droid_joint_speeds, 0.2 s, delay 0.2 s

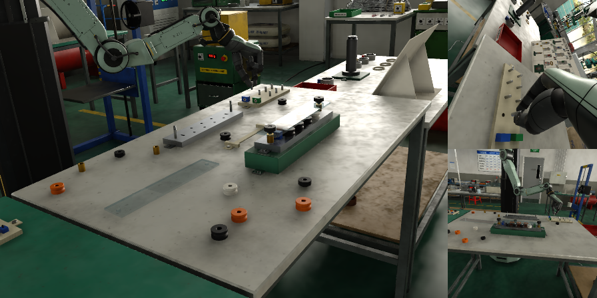R joints -64 24 86 -13 -70 -13, 410 574 70, 32 -11 -94, 34 94 0, 0, tips 20 44 148, 22 65 151, 8 54 76, -13 52 67. Torso joints 655. Base. Camera 1359 -638 435, -63 69 -37, 75 65 -6

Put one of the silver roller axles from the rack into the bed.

[0.15, -0.18, 0.45, 0.11, -0.24, -0.20, 1.00, 0.000, 0.000, 0.000, 0.000, 0.000, 0.000, 0.000, 0.000, 0.000, 0.000, 0.000, 0.000, 0.000, 0.000, 0.000, 0.00]
